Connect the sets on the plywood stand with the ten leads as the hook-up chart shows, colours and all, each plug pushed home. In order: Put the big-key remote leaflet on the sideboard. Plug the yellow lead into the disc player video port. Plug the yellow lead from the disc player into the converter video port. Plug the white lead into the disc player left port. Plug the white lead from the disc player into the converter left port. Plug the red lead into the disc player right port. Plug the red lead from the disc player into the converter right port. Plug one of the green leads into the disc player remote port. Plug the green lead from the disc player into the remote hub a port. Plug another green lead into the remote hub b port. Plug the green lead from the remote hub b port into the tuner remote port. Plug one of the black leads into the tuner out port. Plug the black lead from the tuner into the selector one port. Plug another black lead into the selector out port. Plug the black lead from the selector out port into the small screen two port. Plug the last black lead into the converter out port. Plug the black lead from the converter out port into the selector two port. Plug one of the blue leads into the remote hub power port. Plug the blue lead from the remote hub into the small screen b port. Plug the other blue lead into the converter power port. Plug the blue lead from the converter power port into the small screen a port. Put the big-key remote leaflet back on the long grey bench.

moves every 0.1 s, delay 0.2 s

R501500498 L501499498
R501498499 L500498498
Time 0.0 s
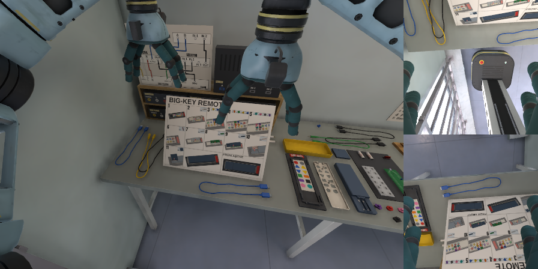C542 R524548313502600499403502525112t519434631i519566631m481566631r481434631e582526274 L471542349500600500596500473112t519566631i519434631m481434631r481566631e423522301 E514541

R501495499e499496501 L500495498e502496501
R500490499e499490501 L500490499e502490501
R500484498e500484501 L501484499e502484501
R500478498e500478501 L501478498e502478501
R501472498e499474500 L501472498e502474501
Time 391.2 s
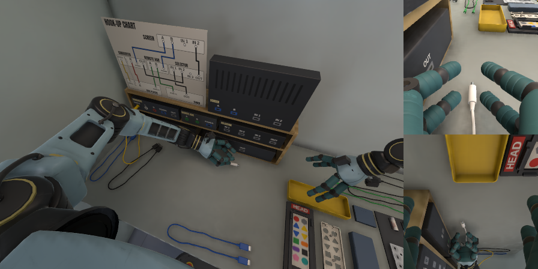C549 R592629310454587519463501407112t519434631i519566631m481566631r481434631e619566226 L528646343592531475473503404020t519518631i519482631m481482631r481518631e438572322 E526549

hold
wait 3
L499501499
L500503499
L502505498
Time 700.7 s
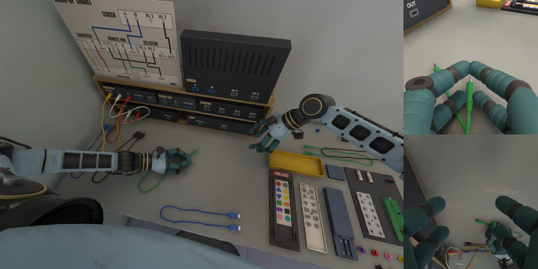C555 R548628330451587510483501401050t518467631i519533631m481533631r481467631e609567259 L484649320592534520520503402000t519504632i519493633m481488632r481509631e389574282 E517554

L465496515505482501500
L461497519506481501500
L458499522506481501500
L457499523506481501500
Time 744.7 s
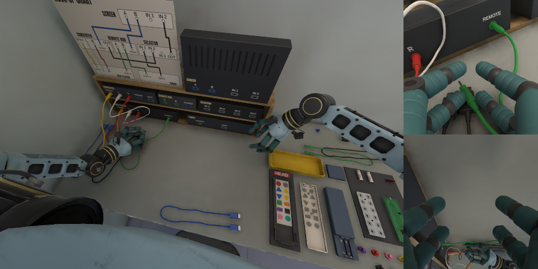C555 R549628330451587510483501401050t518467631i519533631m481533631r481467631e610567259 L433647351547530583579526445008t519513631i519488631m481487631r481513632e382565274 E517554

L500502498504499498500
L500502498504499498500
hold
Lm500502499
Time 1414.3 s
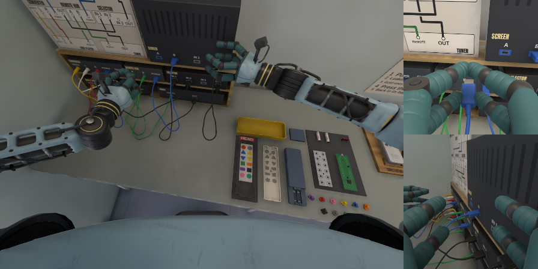C560 R509576359411496545545500589049t519467631i519533631m481533631r481467631e611567277 L443592352507513599600502492000t519502629i519493631m481484631r481511630e377561257 E500560

L529493519493504501500e515481537
L526495521493504501500e516477536
L522495523492503501500e517475533
L517496524492503501500e517475529
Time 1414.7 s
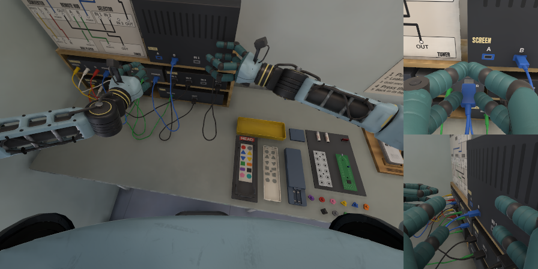C560 R509576359411496545545501589049t519467631i519533631m481533631r481467631e611567277 L453590358512521597599502488000t519502629i519493631m481484631r481511630e382557269 E500560

L514496525493502501500e517476526
Re499501501 L511498523494502501500e517479522
L509498522494501501500e517481520
L507500518495501501500e514485516
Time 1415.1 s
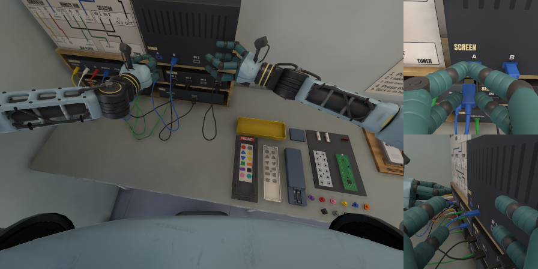C560 R509576359411496545545501589049t519467631i519533631m481533631r481467631e611566277 L459589366514529595599502485000t519502629i519493631m481484631r481511630e387549278 E500560

L505500515496500501500e512488513
L503500510497500501500
L502500507
hold
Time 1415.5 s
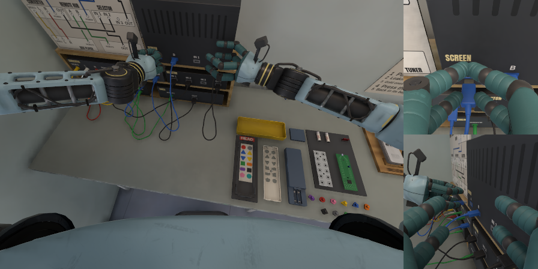C560 R509576359411496545545501589049t519467631i519533631m481533631r481467631e611567277 L461590372515534593599502484000t519502629i519493631m481484631r481511630e391545282 E500560

hold
hold
hold
hold
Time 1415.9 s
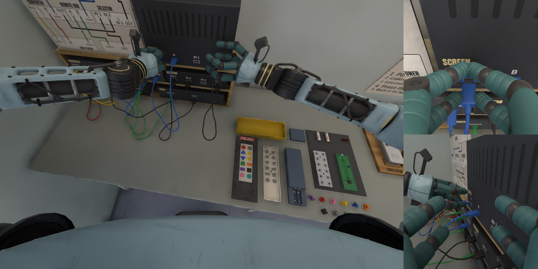C560 R509576359411496545545501589049t519467631i519533631m481533631r481467631e611567277 L461590374514535592599503484000t519502629i519493631m481484631r481511630e392544283 E500560

hold
hold
L500499498
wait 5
L500500499
L500501500e504494503
L500502501e505493504
L500502501e505492504
L500502501
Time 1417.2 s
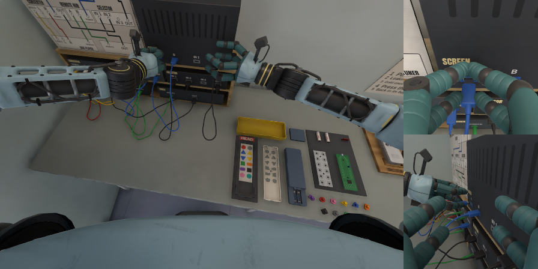C560 R509576359411496545545501589049t519467631i519533631m481533631r481467631e611566277 L461590374515535592599503484000t519502629i519493631m481484631r481511630e392544283 E500560

hold
L500501501
L500501501
hold
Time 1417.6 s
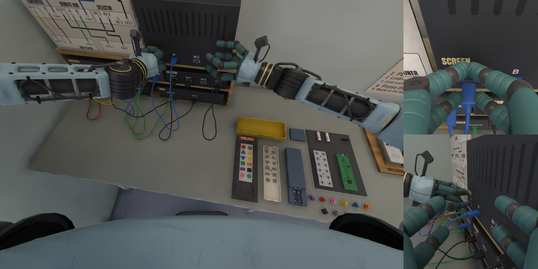C560 R509576359411496545545501589049t519467631i519533631m481533631r481467631e611566277 L461590375514535592599503484000t519502629i519493631m481484631r481511630e393542284 E500560

hold
L500500499
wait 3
L500500499
L500500500
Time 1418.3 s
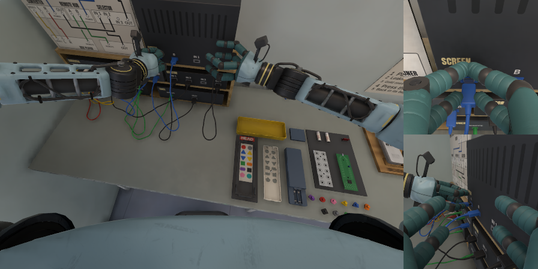C560 R509576359411496545545501589049t519467631i519533631m481533631r481467631e611566277 L461591375514535592599503484000t519502629i519493631m481484631r481511630e393542284 E500560

hold
L500500500
hold
hold
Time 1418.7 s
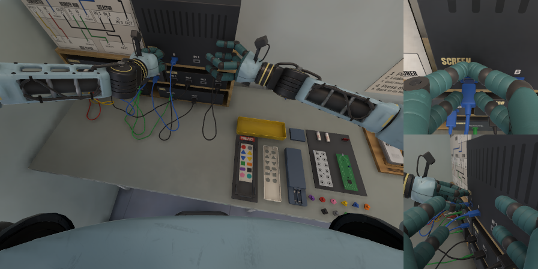C560 R509576359411496545545501589049t519467631i519533631m481533631r481467631e611566277 L461591375514535592599503484000t519502629i519493631m481484631r481511630e393542284 E500560

hold
L500499500
hold
hold
hold
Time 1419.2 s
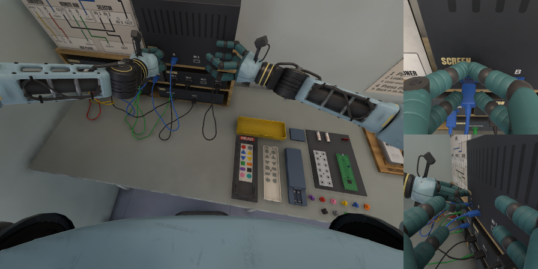C560 R509576359411496545545501589049t519467631i519533631m481533631r481467631e611566277 L461591376514535592599503484000t519502629i519493631m481484631r481511630e393542284 E500560

L500500500
hold
hold
L500500500
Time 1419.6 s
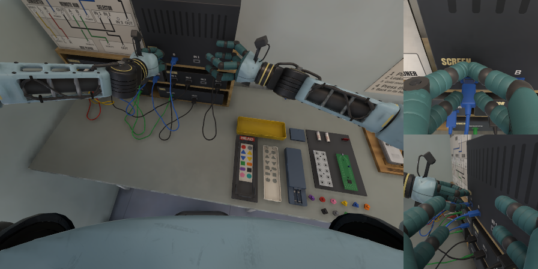C560 R509576359411496545545501589049t519467631i519533631m481533631r481467631e611566277 L461591376514535592599503484000t519502629i519493631m481484631r481511630e393542284 E500560

hold
hold
L501499500
hold
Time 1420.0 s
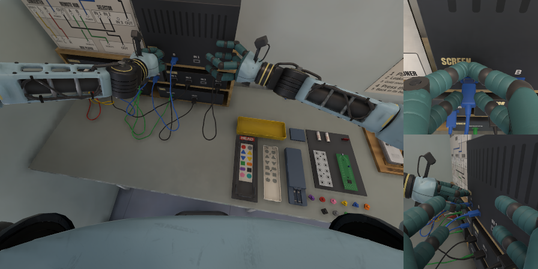C560 R509576359411496545545501589049t519467631i519533631m481533631r481467631e611566277 L461591376514535592599503484000t519502629i519493631m481484631r481511630e394542285 E500560

hold
L500499500
hold
hold
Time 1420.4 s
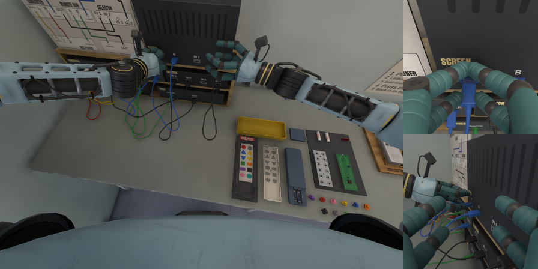C560 R509576359411496545545500589049t519467631i519533631m481533631r481467631e611566277 L461591376514535592599503484000t519502629i519493631m481484630r481511630e394542285 E500560

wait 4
L500499501501500500500
L500500501502500499500
L500500501503500499500
L500500501504500499500
hold
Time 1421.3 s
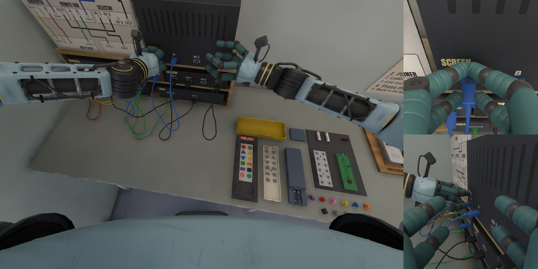C560 R509576359411496545545500589049t519467631i519533631m481533631r481467631e611566277 L461591376515534593599502484000t519502629i519493631m481484630r481511630e394543285 E500560

L500500501504500499500
L501500502
L501499502503500500500
hold
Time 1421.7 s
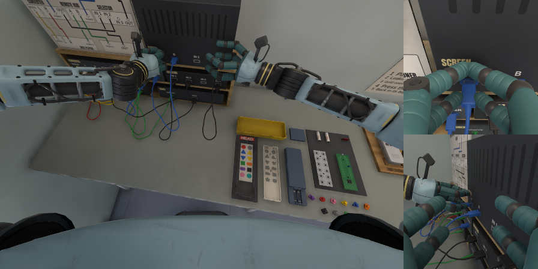C560 R509576359411496545545500589049t519467631i519533631m481533631r481467631e611566277 L461591376515532594599502484000t519502629i519493631m481484630r481511630e393544285 E500560

hold
hold
hold
L500499502
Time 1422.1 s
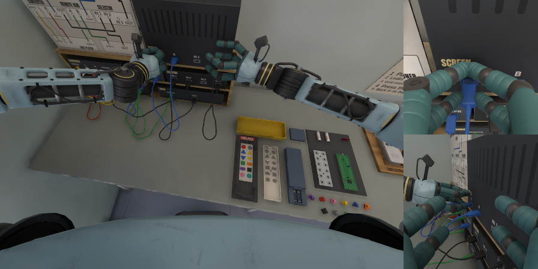C560 R509576359411496545545500589049t519467631i519533631m481533631r481467631e611566278 L461591376515530594599503484000t519502629i519493631m481484630r481511630e394544285 E500560

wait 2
L500499502502499499500
L500499502504499499500
L500499503506500499500
L500500503506500499500
L500500502507500499500
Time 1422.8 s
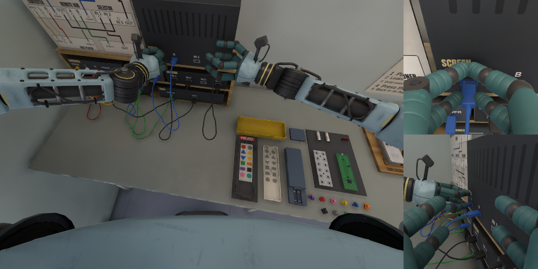C560 R509576359411496545545500589049t519467631i519533631m481533631r481467631e611566278 L461591377514528595599502484000t519502629i519493631m481484630r481511630e394545285 E500560

L500500502507500499500
L501500503507500499500
L501499503507500499500
L501499503506500499500
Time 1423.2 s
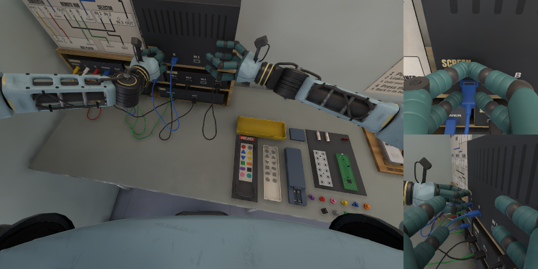C560 R509576359411496545545500589049t519467631i519533631m481533631r481467631e611566278 L461591377515522596599503484000t519502629i519493631m481484630r481511630e394548285 E500560

hold
L501498504503500499500
hold
L500498504
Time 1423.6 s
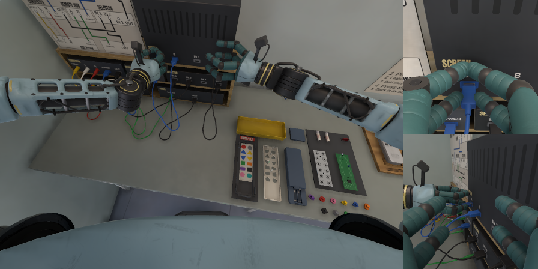C560 R509576359411496545545500589049t519467631i519533631m481533631r481467631e611567278 L461591377515517597599503484000t519502629i519493631m481484630r481511630e394549286 E500560

Lr500468479
hold
hold
Lt500478485i500535474m500537477r500466477
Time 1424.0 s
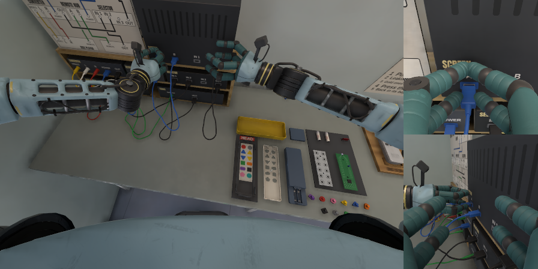C560 R509576360411496545545500589049t519467631i519533631m481533631r481467631e611567278 L461591377515516597599502484000t519502629i519493631m481484630r481511630e394550285 E500560

L501499504502500500500i500535473m500537476r500466476
L501499505503500500500t500477485
L501499505504500499500
L501499505
L501499505504500499500
hold
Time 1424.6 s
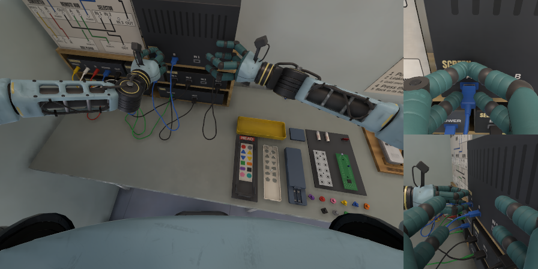C560 R509576360411496545545500589049t519467631i519533631m481533631r481467631e611567278 L461591377515515598599502484000t519502629i519493630m481484630r481510630e394550286 E500560

L501498504504500500500
hold
L501498505
hold
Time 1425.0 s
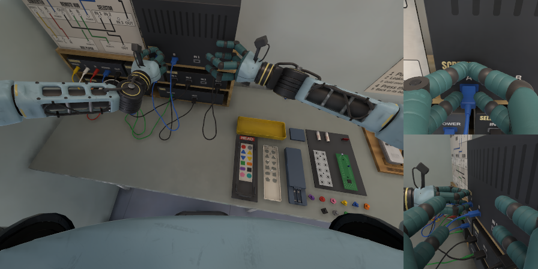C560 R509576359411496545545500589049t519467631i519533631m481533631r481467631e611567278 L461591377516512598599502484000t519502629i519493630m481484630r481510630e394551286 E500560

hold
L501498506
hold
hold
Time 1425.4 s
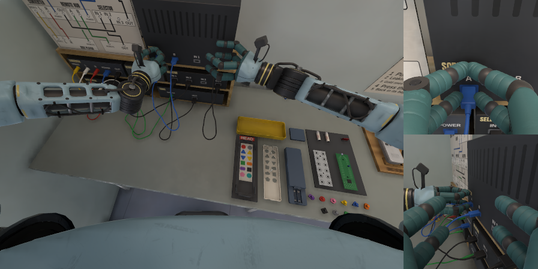C560 R509576360411496545545500589049t519467631i519533631m481533631r481467631e611567278 L462591378515511598599503484000t519502629i519493631m481484630r481510630e394551286 E500560

hold
L500499501
L500499502
L499498501
L499498500
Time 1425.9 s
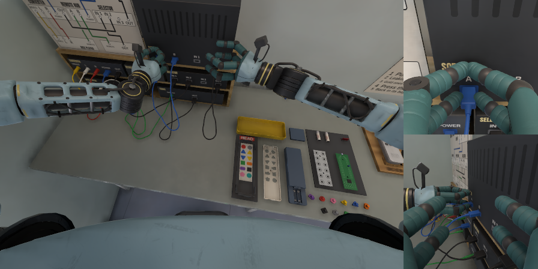C560 R509576360411496545545500589049t519467631i519533631m481533631r481467631e611567278 L462591378515511598599503484000t519502629i519493631m481485630r481511630e394551286 E500560

L499499499
L499499498
hold
L499499498
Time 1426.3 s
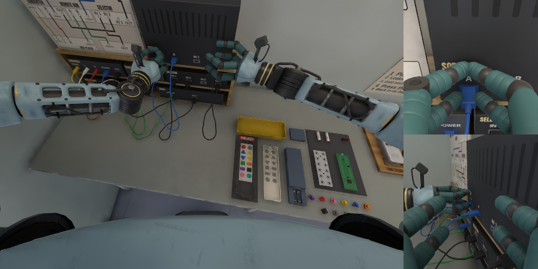C560 R509576359411496545545501589049t519467631i519533631m481533631r481467631e611566277 L461591377515511598599503484000t519502629i519493631m481485630r481511630e394551285 E500560

hold
hold
hold
L499499497
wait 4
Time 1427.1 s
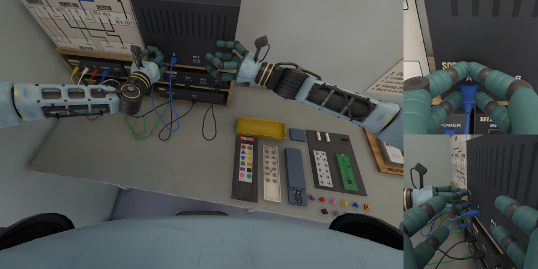C560 R509576359411496545545501589049t519467631i519533631m481533631r481467631e611566277 L461591376515510598599503484000t519502629i519493631m481485630r481511630e393551284 E500560

hold
hold
L499499498
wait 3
Lt500479486i500533475m500535478r500467478
Lt500491493i500520487m500524488r500479488
Lt500508500i500499498m500506498r500498499
Lt500517502i500488501m500496501r500508501
L500499498t500515502m500495501r500508501
Lr500508501
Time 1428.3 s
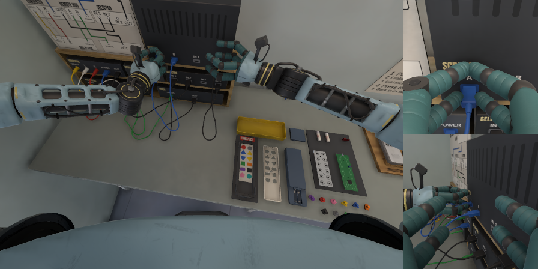C560 R509576359411496545545501589049t519467631i519533631m481533631r481467631e611566277 L461591376515510598599503484000t519507629i519493629m481484630r481513630e393552284 E500560

Lr500504500
Lm500499500r500501500
Lr500499500
Li500499500
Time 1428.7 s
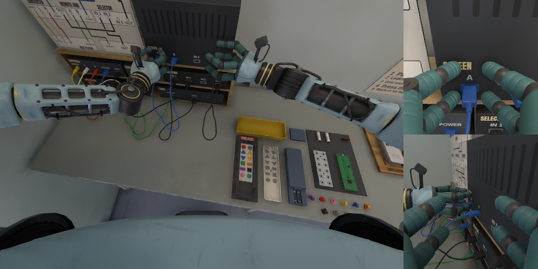C560 R509576359411496545545501589049t519467631i519533631m481533631r481467631e611566277 L461591376515510598599503484021t519519631i519482631m481480631r481520631e393552285 E500560

Lm500501500
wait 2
R504499497499500499500t500498500i500502500m500502500r500498500 L499498492m500499500
R509498494499499497500t500494500i500506500m500506500r500494500 L498496485t500502500i500498500m500498500r500502500
R515496490498499495500i500506500 L496494477499499499500
R520496486497498494500t500495500i500506500m500505500r500495500 L494491472498498499500t500505500i500494500m500495500r500506500
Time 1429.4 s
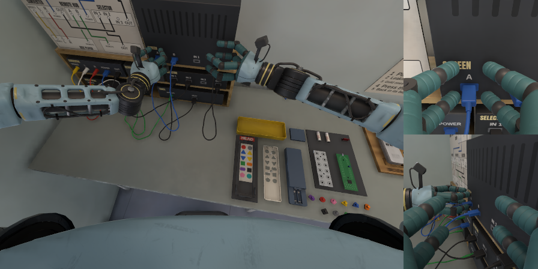C560 R509576359411497545545501589051t519466631i519533631m481533631r481467631e611566277 L461591375516510598599503484023t519520631i519480631m481480631r481520631e393551284 E500560

R523496484497496495500t500495500i500506500m500506500r500494500 L489486470495496498500t500505500m500495500
R524498484498495496500t500495500i500506500m500506500r500494500 L484482471492494497500t500505500i500495500m500495500r500505500
R525499484498494496500t500494500i500507500m500507500r500493500 L479477474490492495500t500506500i500493500m500493500r500507500
R525499484498494496500t500495500m500506500r500494500 L476476478489491495500t500505500
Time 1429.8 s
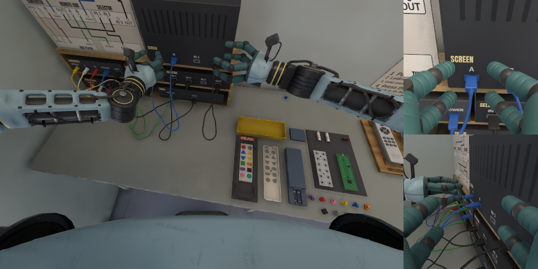C560 R516575355409503542542501591065t519459631i519540631m481540631r481460631e616559273 L459588367513513598599501487033t519525631i519475631m481476631r481525631e389550280 E500560

R524499484498494497500t500494500i500506500m500507500r500493500 L474479482489491495500t500508500i500491500m500491500r500509500
R522499485499495497500t500495500i500506500m500506500r500494500 L473484485490490496500t500505500i500495500m500495500r500505500
R520499486499495497500t500494500i500506500m500506500r500494500 L472488488493489496500t500509500i500490500m500490500r500510500
R519499487499496497500t500494500i500506500m500506500r500494500 L471490491495488496500t500505500i500495500m500495500r500505500
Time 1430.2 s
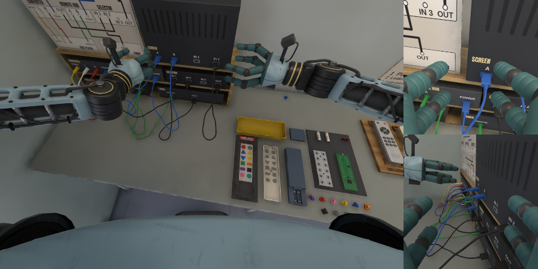C560 R524575350407508536537501593081t519451631i519548631m481548631r481452631e620553267 L450581360504525597600494498050t519533631i519467631m481467631r481533631e382545271 E500560

R518499487499496497500t500495500i500506500m500506500r500494500 L469492492497487496500t500510500i500489500m500489500r500511500
R517500487499496497500t500495500i500506500m500506500r500494500 L467494493497487497500t500505500i500495500m500494500r500505500
R516500487t500495500i500506500m500505500r500495500 L465496494497487497500t500511500i500489500m500488500r500511500
R516501488499497498500t500494500i500506500m500506500r500494500 L464497496497487497500t500505500i500494500m500494500r500506500
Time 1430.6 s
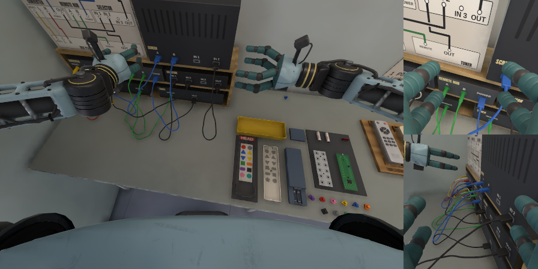C560 R530575346406511533533501594092t519446631i519554631m481554631r481446631e622551263 L441578358494530595599490510066t519542631i519459631m481459631r481541631e380545267 E500560

R516501488499497498500i500505500r500495500 L463497498498487497500t500511500i500488500m500488500r500512500
R515501489499496497500t500495500i500506500m500506500r500494500 L462497500498487497500t500506500i500493500m500494500r500507500
R514501490499496497500t500496500 L459497501498487497500t500511500i500488500m500489500r500512500
R512500490499496497500t500496500i500504500m500505500r500496500 L458498503497487497500t500506499i500493499m500493499r500507499
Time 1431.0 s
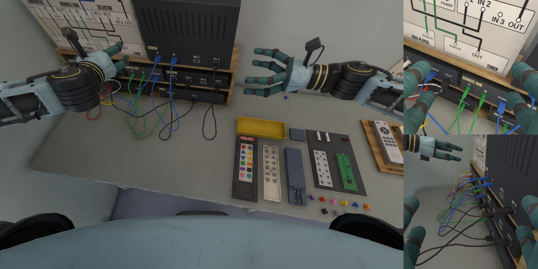C560 R535576342405514529530501596108t519438631i519562631m481562631r481438631e624550258 L428577357480533592596487525089t519553631i519448632m481448632r481552632e377545261 E500560

R510500491 L462499504498489497500t500508499i500491499m500491499r500508499
R507499493 L470500504498491498500t500505500
R505500495500498499500 L481501502m500496500r500504500
L490500501
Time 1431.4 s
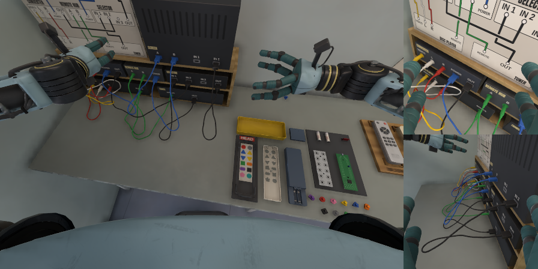C560 R539576340405516526526501596112t519434631i519566631m481566631r481434631e625550255 L416577359470536588592485537108t519562631i519438631m481438631r481561631e376546257 E500560

hold
R500499499500500500500
hold
hold
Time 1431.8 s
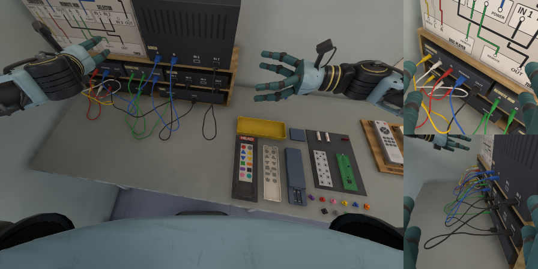C560 R539576339405517525525501597112t519434631i519566631m481567631r481434631e625550255 L413577359468537587591485540111t519563631i519436631m481437631r481563631e376546257 E500560

hold
R500500499 L500498499e501495501
Re499496502 L500496499e501493502
L500494499e501492502
Re499492503 L500492498e501490502
Re499490504 L500489498e501488501
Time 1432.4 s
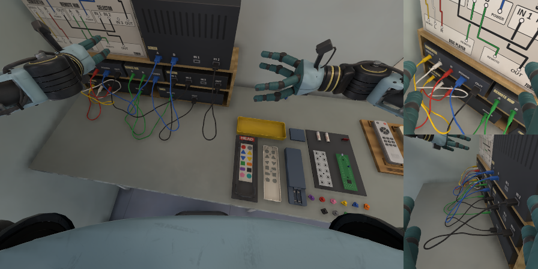C560 R539577339405517525526501597112t519434631i519566631m481567631r481434631e625550255 L413577359468537587591485540111t519563631i519436631m481437631r481563631e376545257 E500560

Re499488504 L500486498e501486501
R500500499e498486505 L500482499e501483501
Re498485506 L500480499e501481502
Re498484506 L500478499e501478502
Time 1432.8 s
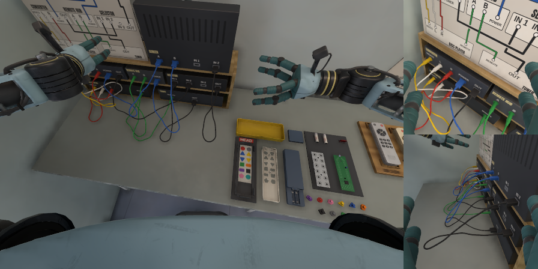C560 R539581339405516525526501597112t519434631i519566631m481567631r481434631e625550256 L413577359468537587591485540111t519563631i519436631m481437631r481563631e376545257 E500560

Re498483507 L500476499e500477502
Re497481507 L500474499e500475501
Re497479508 L500473499e500473501
Re496479509 L499471499e500472501
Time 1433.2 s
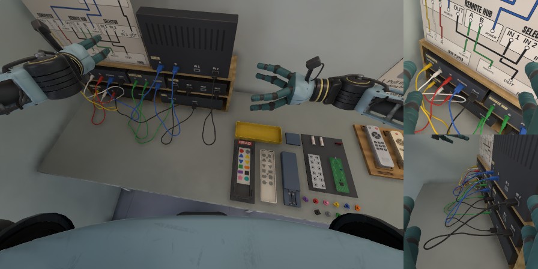C560 R539587339405516525525501597112t519434631i519566631m481567631r481434631e625552257 L414577359468537587591485540111t519563631i519436631m481437631r481563631e376546257 E500560

Re496479509 L500470499e500470501
Re496479510 L500469499e500469502
Re495480510 L500469498e501470501
Re495481510 L500469498e500471501
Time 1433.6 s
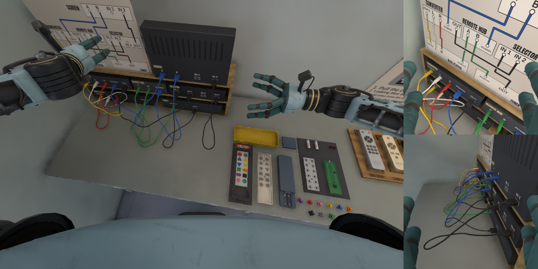C560 R539596339405516525525501597112t519434631i519566631m481567631r481434631e624555260 L413577359468537587591485540111t519563631i519436631m481437631r481563631e376546257 E500560

Re495481510 L500469499e500471501
Re495483509 L500469499e501472501
Re495485508 L500471499e500475501
Re494485508 L500472499e500474501
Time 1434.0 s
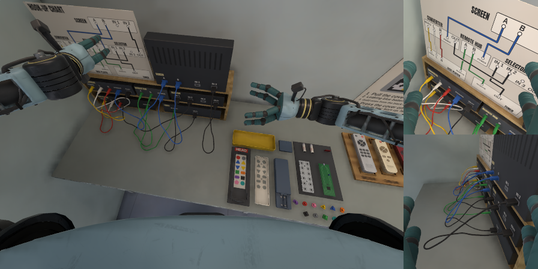C560 R539605339405516525525501597112t519434631i519566631m481567631r481434631e622558262 L414577359468537587591485540111t519563631i519436631m481437631r481563631e376546257 E500560

Re493484509 L500473498e500472502
Re492483510 L500474498e501471502
Re492484510 L500476499e501471502
Re493486508 L499478499e501475502
